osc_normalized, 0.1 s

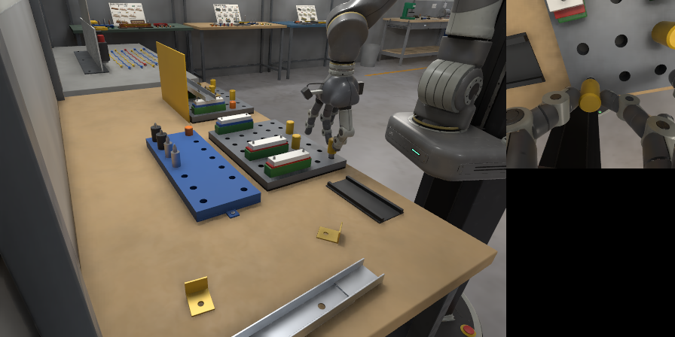R 356 6 941, -4 0 -100, 14 -99 -1, 19, tips 0 -23 175, 30 95 177, 0 19 177, -30 95 176. Base. Camera 677 758 1282, -12 -87 -48, -99 12 3

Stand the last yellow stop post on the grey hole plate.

[0.001, 0.001, -0.012, 0.000, 0.000, 0.000, 0.94, 0.000, 0.000, 0.000, 0.000, 0.000, 0.000, 0.000, 0.000, 0.000, 0.000, 0.000, 0.000, 0.000, 0.000, 0.000]
